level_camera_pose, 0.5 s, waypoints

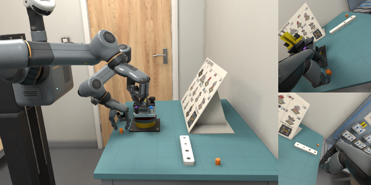R -13 247 736, 0 100 -1, 94 0 -35, 0, tips 14 42 121, 24 51 125, 6 44 68, -13 41 61. L -106 435 958, 0 100 0, -99 1 -17, 17, tips 17 -23 123, 26 -69 125, 6 -44 75, -13 -40 67. Base. Camera 467, -2 28 96, 100 6 0
R497562434500600499594500465000t500500500i500500500m500500500r500500500 L474609489500600500401501483017t500500500i500500500m500500500r500500500 B500500500

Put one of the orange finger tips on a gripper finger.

R497562434500600500594500465000t501501500i500498499 L473612489501600500401501483010t500495500i500505500r500499500
